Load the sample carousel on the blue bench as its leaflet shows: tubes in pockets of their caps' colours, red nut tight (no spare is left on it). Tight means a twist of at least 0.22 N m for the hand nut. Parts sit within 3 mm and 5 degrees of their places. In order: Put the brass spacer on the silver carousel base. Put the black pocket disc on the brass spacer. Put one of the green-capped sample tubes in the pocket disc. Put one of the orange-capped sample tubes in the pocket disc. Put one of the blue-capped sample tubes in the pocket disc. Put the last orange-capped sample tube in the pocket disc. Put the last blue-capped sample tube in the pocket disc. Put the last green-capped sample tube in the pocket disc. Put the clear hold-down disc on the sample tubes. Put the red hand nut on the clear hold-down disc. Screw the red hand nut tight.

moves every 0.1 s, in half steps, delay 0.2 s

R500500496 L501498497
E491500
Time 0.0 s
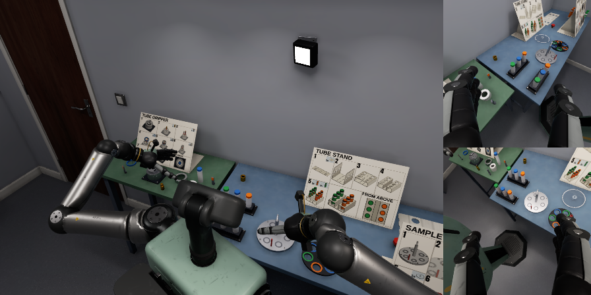C535 R543676388479578559597511520126t500425645i523574647m500574647r477574647e612658312 L439695492582554519519506402126t500576645i523426647m500426647r477426647e358688412

E467499
R499498498 L498498496 E434497
E401496
E377495
E367494
E373495
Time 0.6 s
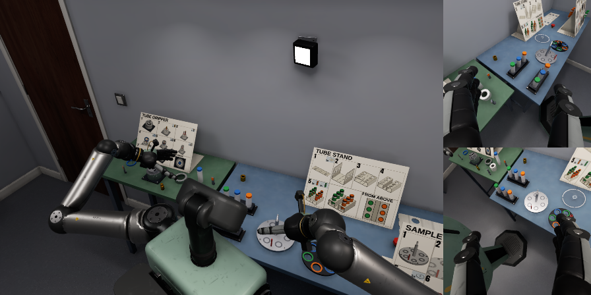C535 R543676388479578559597511520126t500425645i523574647m500574647r477574647e612658312 L439695492582554519519506402126t500576645i523426647m500426647r477426647e358688412

E396496
E430497
hold
hold
hold
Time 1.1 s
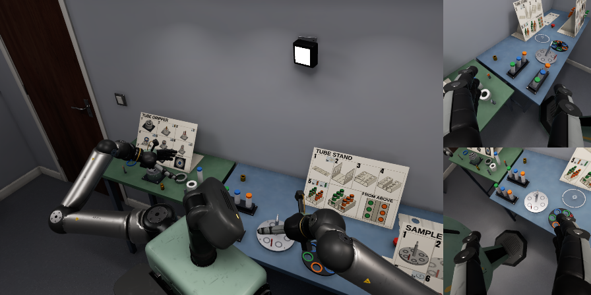C535 R543676388479578559597511520126t500425645i523574647m500574647r477574647e612658312 L439695492582554519519506402126t500576645i523426647m500426647r477426647e358688412

hold
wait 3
Ri500503499r500503499
Ri500511495r500511495
Ri500520489r500520489
Ri500519489r500519489
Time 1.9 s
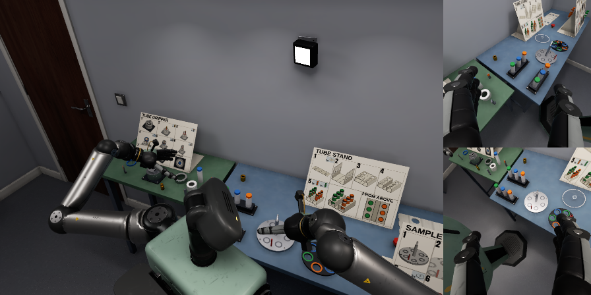C535 R543676388479578559597511520126t500425645i523575646m500574647r477575646e612658312 L439695492582554519519506402126t500576645i523426647m500426647r477426647e358688412

Ri500516489r500516489
Ri500511491r500511491
Ri500507494r500507494
hold
hold
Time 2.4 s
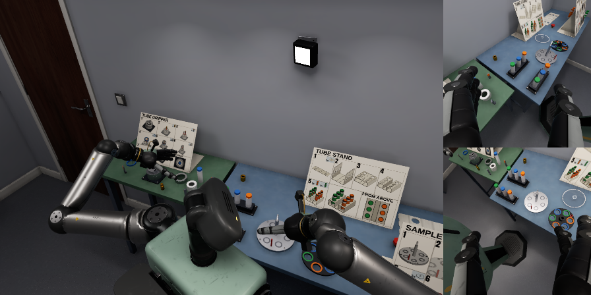C535 R543676388479578559597511520126t500424645i523600631m500574647r477600631e612658312 L439695492582554519519506402126t500576645i523426647m500426647r477426647e358688412

R501496496 L501494496
R501484496e500486498 L501484496e500486500
R501470496e500470498 L500470498e500470500
R499458496e500458500 L498458498e500458500
R499450496e500452502 L499448496e500454502
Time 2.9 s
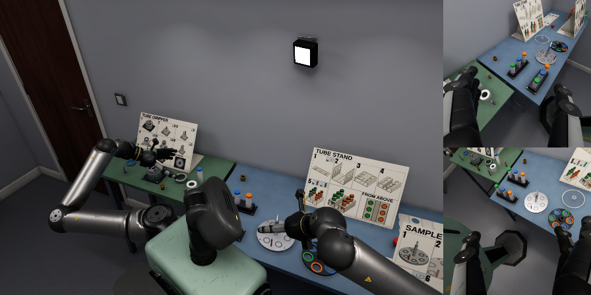C535 R543673388479578559597511520126t500424645i523602629m500574647r477602629e612657312 L439692492582554519519506402126t500576645i523426647m500426647r477426647e358686412

R498442498e497448503 L499442496e500450502
R498452498e500456502 L500452498e500456502
R500460498e500460500 L500458498e500460500
R500462498e500462500 L500460498e500462500
R501460496e500462500 L499458496e500462500
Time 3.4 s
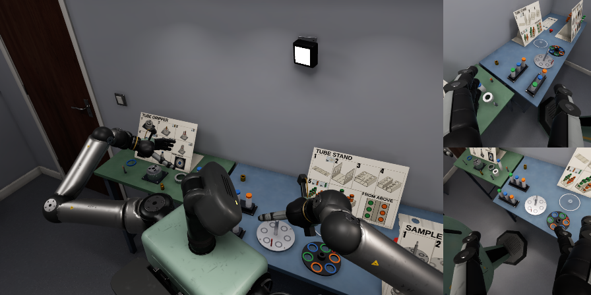C535 R543661388479578559597511520126t500424645i523602629m500574647r477602629e612644312 L439679492582554519519506402126t500576645i523426647m500426647r477426647e358674412

R499462496e500462500 L499460496e500462500
R499460496e500462500 L501460496e500462500
R499464496e500464500 L500464498e500464500
R501464496e500464500 L500462498e500464500
R500464498e500464498 L498462498e500462498
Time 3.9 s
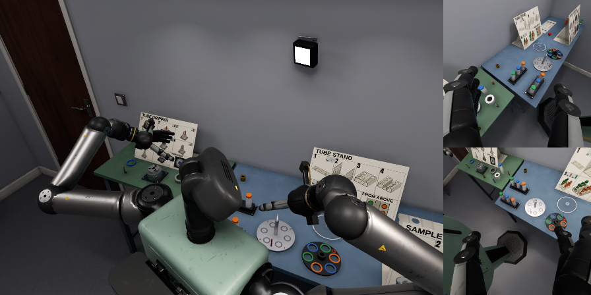C535 R543650388479578559597511520126t500424645i523602629m500574647r477602629e612633312 L439669492582554519519506402126t500576645i523426647m500426647r477426647e358664412

R500472498e503470497 L499470496e499466496
R499486496e503482497 Le499480496
L501494496
hold
hold
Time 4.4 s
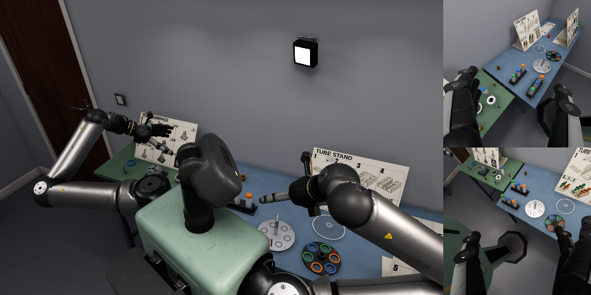C535 R543644388479578559597511520126t500424645i523602629m500574647r477602629e612625312 L439662492582554519519506402126t500576645i523426647m500426647r477426647e358655412

hold
hold
B501502505
B503508516
B506514531
B508520543
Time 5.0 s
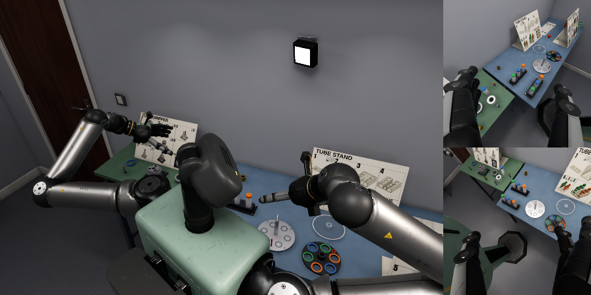C535 R543644388478578559597511521126t500424645i523602629m500574647r477602629e612625313 L438662492582554520520506402126t500576645i523426647m500426647r477426647e357655412

B510526554
B511530562
B511534570
B512535573
B512536576
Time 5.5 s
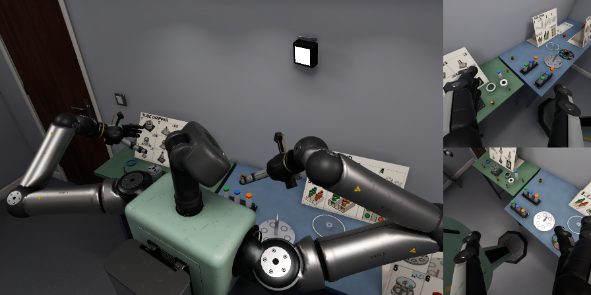C535 R527644413468578554591511539126t500424645i523602629m500574647r477602629e611625347 L404662495576554535538506408126t500576645i523426647m500426647r477426647e343655401

B512534573
B511532568
B510529562
B509524552
B508519542
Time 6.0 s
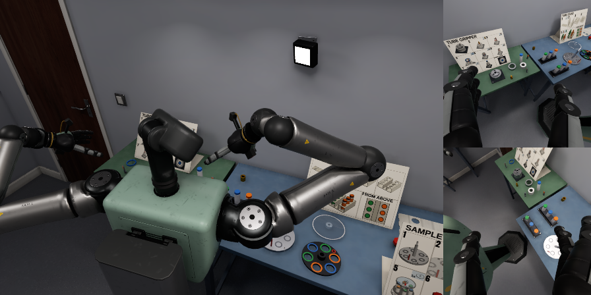C535 R497644442455578543578511562126t500424645i523602629m500574647r477602629e596625401 L357662487564554554562506422126t500576645i523426647m500426647r477426647e323655380

B505513528
B502507514
hold
hold
hold
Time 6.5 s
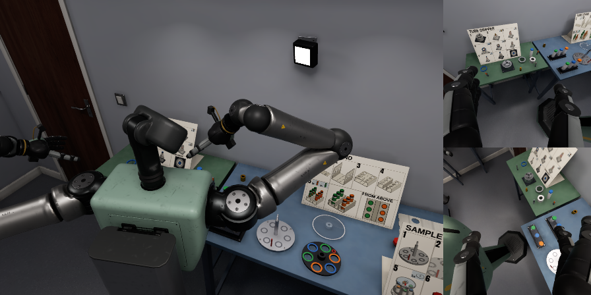C535 R483644451450578538570511570126t500424645i523602629m500574647r477602629e583626425 L338662480558554561570506429126t500576645i523426647m500426647r477426647e316655368

hold
hold
hold
hold
hold
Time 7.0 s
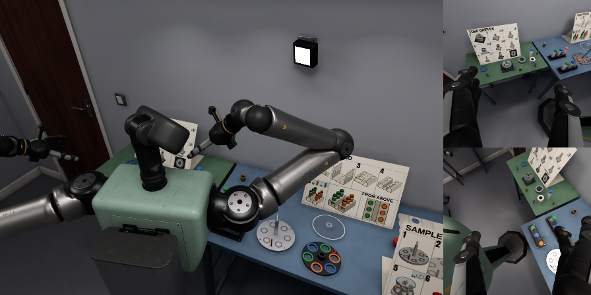C535 R483644450450578538570511570126t500424645i523602629m500574647r477602629e583625425 L339662480557554561570506429126t500576645i523426647m500426647r477426647e316655368

R504500499
R507510516497504503500t500504500m500496500
R508524534493510504500t500507500m500493500e508520500
R512540558489518508500t500510500m500491500e516524485
R516550577487524513500t500510500m500490500e522524471
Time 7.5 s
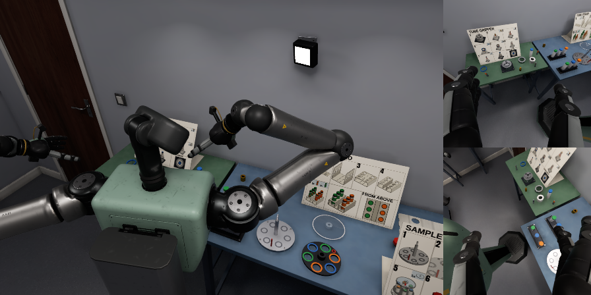C535 R484645453450578538572513569126t500427645i523602629m500571647r477602629e583626425 L339662480557554561570506429126t500576645i523426647m500426647r477426647e316655368

R520560584486526514500t500509500m500490500e519522470
R523562584484526513500t500508499m500490499e514516480
R526566584486526508500t500506499m500489499e506518500
R526568581490522504500t500506500m500489500
R526572578492518497500t500507500m500489500
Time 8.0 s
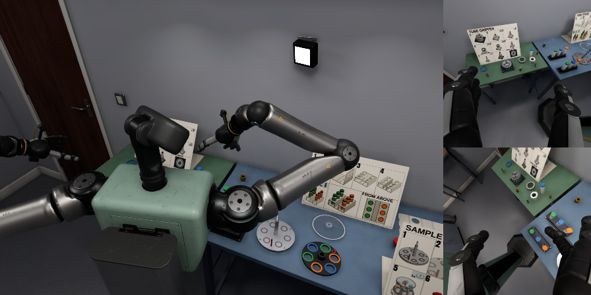C535 R488660474450578537582529549096t500441645i523602629m500555647r477602629e587632421 L339662480557554561570506429126t500576645i523426647m500426647r477426647e316655368

R528574574492516491500t500508500m500489500e488508531
R529576572493516490500t500509500m500489500e487504530
R532574570494516489500t500509500m500495500e484510535
R532576567494514489500t500509500m500495500e481520541
R533576568494514489500t500509500m500496500e478518541
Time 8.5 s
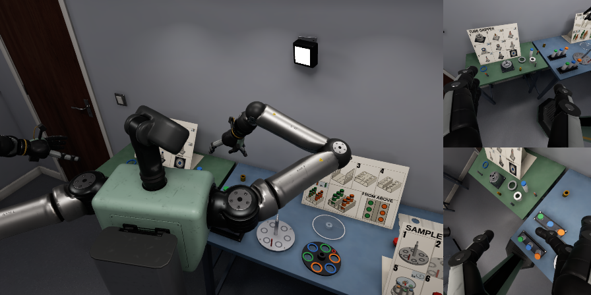C535 R495681495460584537590529533071t500450645i523602629m500539646r477602629e585636428 L339662480557554561570506429126t500576645i523426647m500426647r477426647e316655368

R533578568494514489500t500508499
R532576567497516489500t500500499m500499500
R532576567497516489500t500507499i500498502m500486498r500498502
R532576567497514489500t500501500i500501500m500499500r500501500
R532578570497514489500t500505500
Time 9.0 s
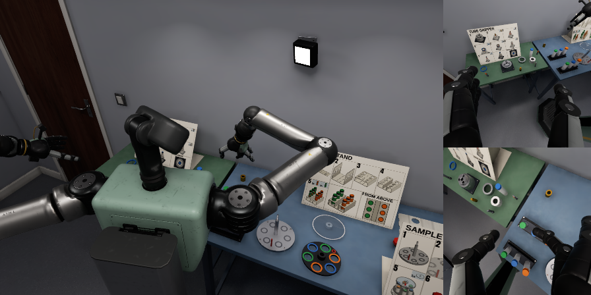C535 R504702514473589536596521519058t500459645i523602629m500534646r477602629e579642439 L339662480557554561570506429126t500576645i523426647m500426647r477426647e316655368

R532576570497516489500
R533578568497516489500
R532576567497516489500
R530576568499516487500
R530576568500514489500
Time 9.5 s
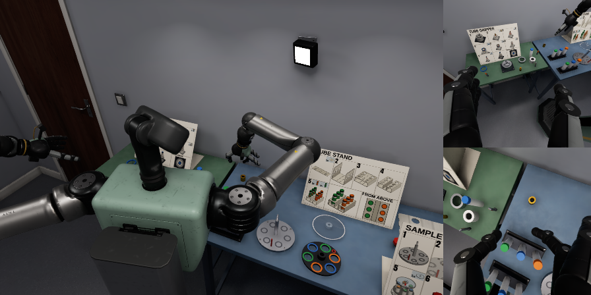C535 R513724533487593535599512505052t500464645i523603629m500533646r477603629e570649450 L339662480557554561570506429126t500576645i523426647m500426647r477426647e316655368

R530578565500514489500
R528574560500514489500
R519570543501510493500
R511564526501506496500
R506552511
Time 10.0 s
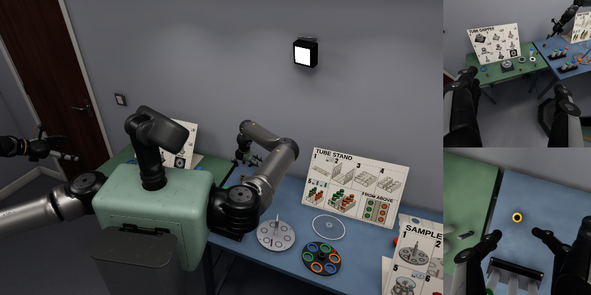C535 R521745550501594533600501493052t500464645i523603629m500533646r477603629e555657462 L339662480557554561570506429126t500576645i523426647m500426647r477426647e316655368

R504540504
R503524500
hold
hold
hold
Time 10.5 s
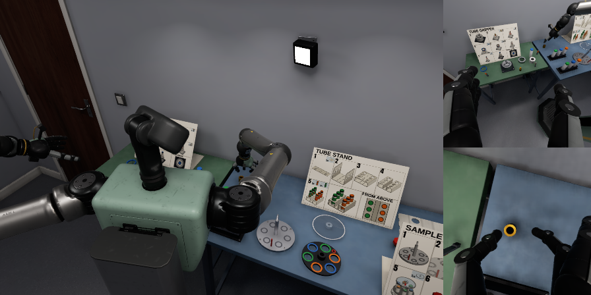C535 R522756553503594534600500491052t500464645i523603629m500533646r477603629e549664465 L339662480557554561570506429126t500576645i523426647m500426647r477426647e316655368

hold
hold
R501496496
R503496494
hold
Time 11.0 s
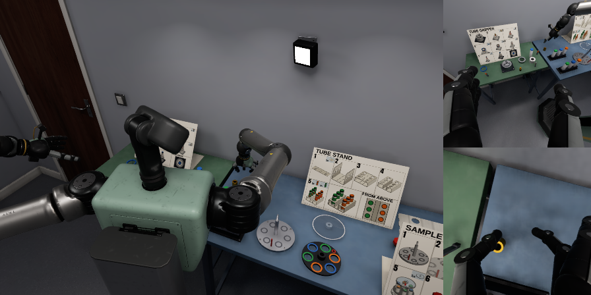C535 R522756553503594534600500491052t500464645i523603629m500533646r477603629e549664465 L339662480557554561570506429126t500576645i523426647m500426647r477426647e316655368

hold
hold
R486498489
R471498478
R454498467
R445498464
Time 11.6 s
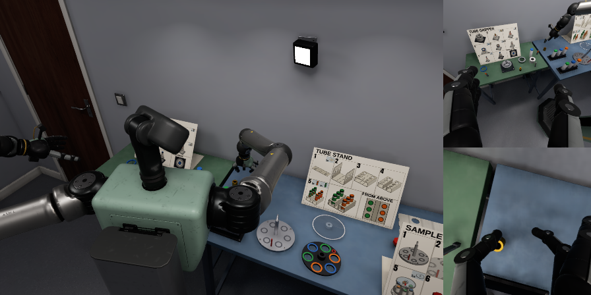C535 R521756552503594534600500491052t500464645i523603629m500533646r477603629e550664464 L339662480557554561570506429126t500576645i523426647m500426647r477426647e316655368

R451500467
R463500474
R483500486
hold
hold
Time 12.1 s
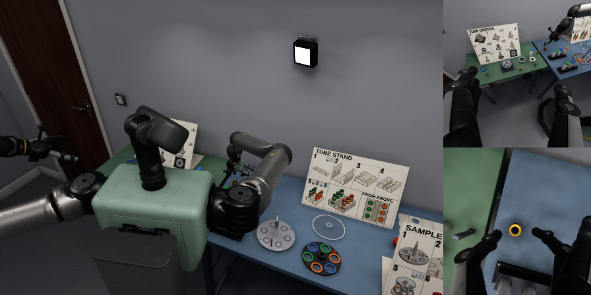C535 R509756544503594534600500491052t500464645i523603629m500533646r477603629e550664464 L339662480558554561570506429126t500576645i523426647m500426647r477426647e316655368

hold
R501518499t500501500m500498500
R501538499t500505500m500495500
R501548499
R503544500m500495500
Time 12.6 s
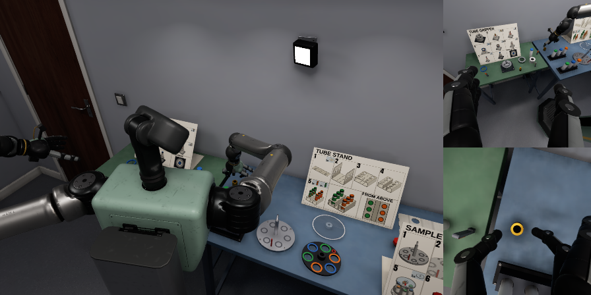C535 R508759544503594534600500491050t500464645i523603629m500533646r477603629e549665464 L339662480557554561570506429126t500576645i523426647m500426647r477426647e316655368

R500538497t500505500m500495500
R500528497m500495500
R501514496t500504500m500495500
Rt500505500m500495500
Rm500495500
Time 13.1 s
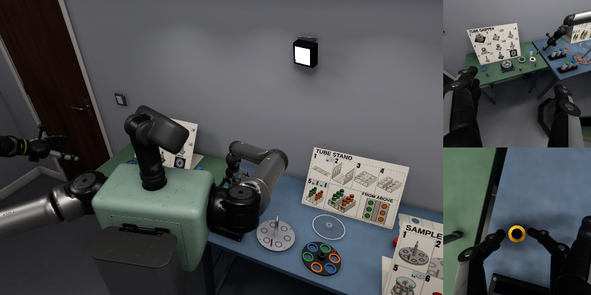C535 R508770544503594534600500491036t500471645i523603629m500525646r477603629e547671465 L339662480557554561570506429126t500576645i523426647m500426647r477426647e316655368

R501498499t500504500m500495500
Rt500504500m500495500
Rt500504500m500501500
Rt500502499i500499501m500495498r500499501
Rt500505498i500496504m500490496r500496504
Rt500505498i500494505m500488496r500494505
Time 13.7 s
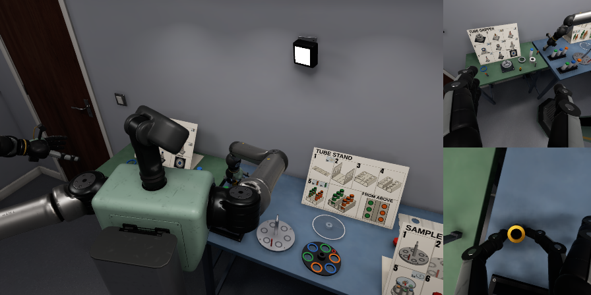C535 R508770544503594534600500491027t500476645i523603629m500521647r477603629e547672464 L339662480557554561570506429126t500576645i523426647m500426647r477426647e316655368

Rt500506499i500493506r500493506
Rt500506498i500492506r500492506
R503494497500502500500i500494504r500494504
R501478499500504500500
R500454497500508500500i500495503r500495503
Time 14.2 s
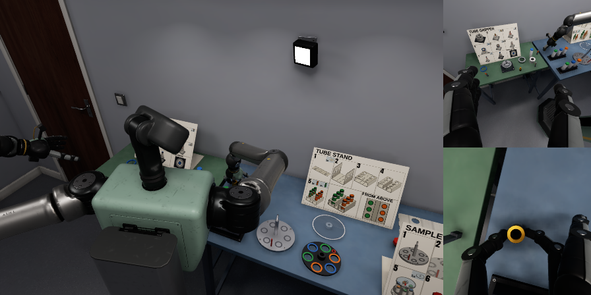C535 R508770544503594534600500491025t500476645i523593637m500519646r477593637e547672464 L339662480557554561570506429126t500576645i523426647m500426647r477426647e316655368

R502428487500514500500i500494504r500494504
R503410475500518500500
R509406455500520500500
R513418434500520500500e537458483
R514432417500520500500i500500499r500500499e540440481
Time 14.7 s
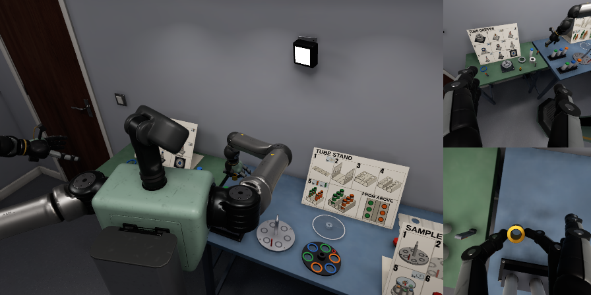C535 R508753541507594534598500479025t500476644i523585642m500519646r477585642e550665464 L339662480558554561570506429126t500576645i523426647m500426647r477426647e316655368

R515444407500520500500e537426478 Le499500504
R518452401499520501500i500499500r500499500e533422476
R518454401499520501500i500496502r500496502e527418473
R517456403497518500500i500494503r500494503e514410475
R515458407497518500500e506410475
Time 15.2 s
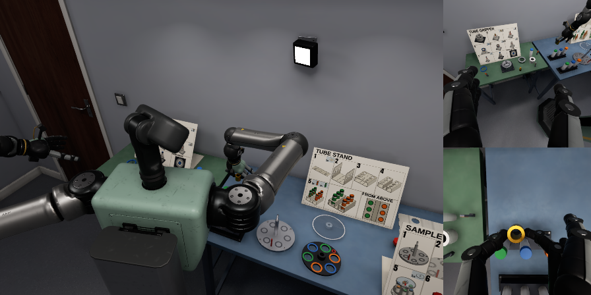C535 R513737518513594533592501462025t500476644i523584642m500519646r477584642e561648458 L339662480558554561570506429126t500576645i523426647m500426647r477426647e316655368

R513466428497514500500e502428479
R509478449497510500500e497448486
R507490473e496472493
Re497490497
hold
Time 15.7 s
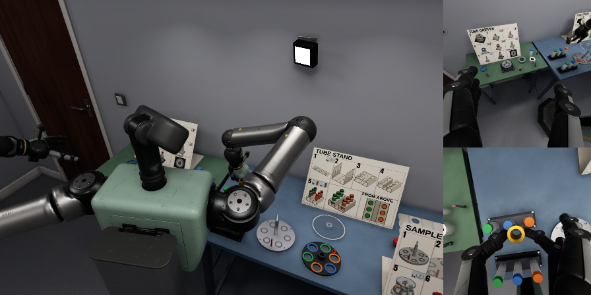C535 R516728499517594530587500450025t500476644i523578645m500519646r477578645e563629452 L339662480558554561570506429126t500576645i523426647m500426647r477426647e316655368

hold
B499500499
B494497490
B483493474
B472490457
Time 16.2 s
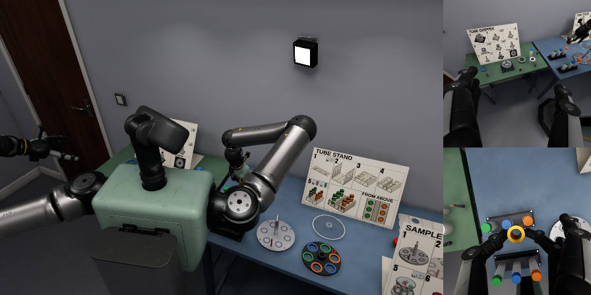C535 R517728499517594529587500450025t500476644i523578645m500519646r477578645e563627451 L339662480558554561570506429126t500576645i523426647m500426647r477426647e316656368

B464487445
B460486438
B461486441
B467488449
R494500508500500500500 B477491462
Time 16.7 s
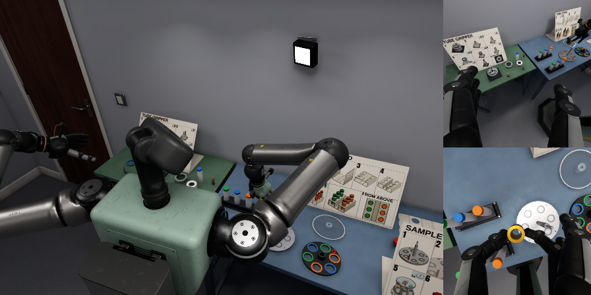C535 R540728465522594526576500435025t500476644i523578645m500519646r477578645e576627415 L362662479568554550556507417126t500576645i523426647m500426647r477426647e318656373

B488496480
hold
hold
hold
R501498494
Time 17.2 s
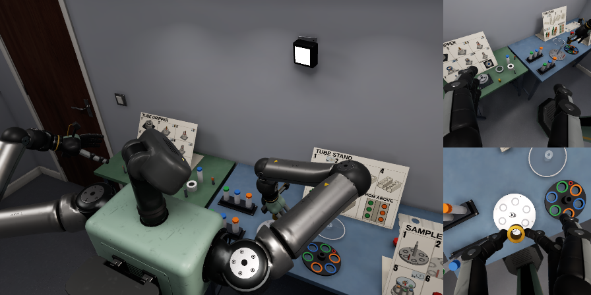C535 R548728448524594524570500428025t500476644i523578645m500519646r477578645e580627389 L373662479572554543548506412126t500576645i523426647m500426647r477426647e319656378

hold
hold
hold
hold
R509504517
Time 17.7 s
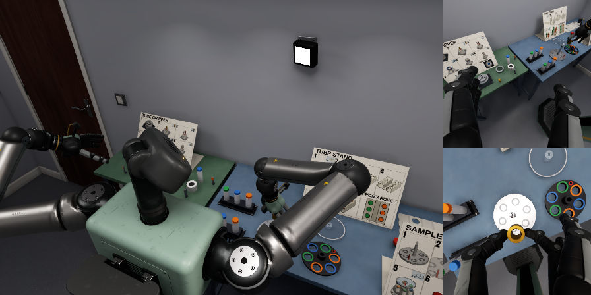C535 R548728448524594524570500428025t500476644i523578645m500519646r477578645e581627389 L373662479572554543548506412126t500576645i523426647m500426647r477426647e320656378

R517510530
R521516532
R520522530
R512532519
R504542505
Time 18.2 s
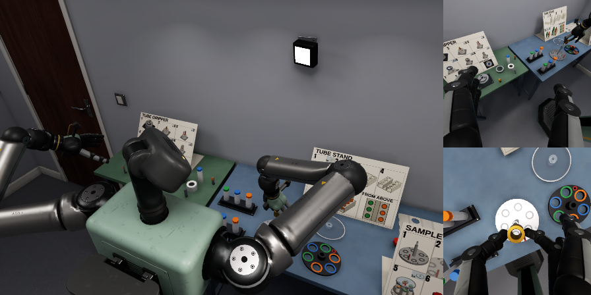C535 R551731455524594523570500428025t500476644i523578645m500519646r477578645e580629391 L373662479572554543548506412126t500576645i523426647m500426647r477426647e320656378

R501548498 L500498496
R499554497503500499500
R500556496507498492500
R498560495513498485500
R498564495521496475500e473544544
